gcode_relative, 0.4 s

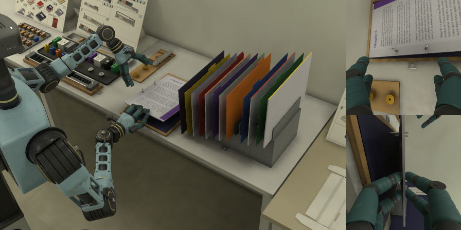R 528 81 56, 97 23 -8, 8 2 100, 1, tips 19 -8 131, 19 9 131, -19 9 131, -19 -8 131. L 634 260 95, 32 -44 -84, -94 -23 -24, 112, tips 19 66 131, 19 -66 131, -19 -66 131, -19 66 131. Base. Camera -123 -1065 1211, 42 61 -67, 79 -62 -7

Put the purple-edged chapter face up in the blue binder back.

T1 G91 G1 X0.8 Y0.8 Z-14.3 A-3.7 B14.4 C-0.6 S7.0
T1 M100 (thumb) 0.0 -3.1 0.3
T1 M100 (index) 0.0 1.9 0.1
T1 M100 (middle) 0.0 3.0 0.3
T1 M100 (ring) 0.0 -2.1 0.2
